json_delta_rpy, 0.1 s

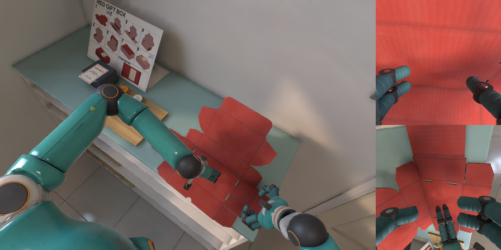R 461 -198 958, 33 39 -86, -94 8 -32, 45, tips 0 -33 130, 12 30 130, -12 30 131. L 502 -2 858, 48 -5 -88, 2 100 -4, 74, tips 0 46 145, 12 -45 147, -12 -45 147. Base. Camera 158 -110 1645, 49 29 -82, 59 -80 7

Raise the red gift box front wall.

{"right": {"position": {"x": -11.9, "y": 13.8, "z": -11.9}, "rotation": {"roll": -3.2, "pitch": 0.2, "yaw": -0.6}}, "left": {"position": {"x": 6.5, "y": 3.6, "z": 1.4}, "rotation": {"roll": 0.3, "pitch": 5.1, "yaw": -0.3}, "grip": 0.60}}
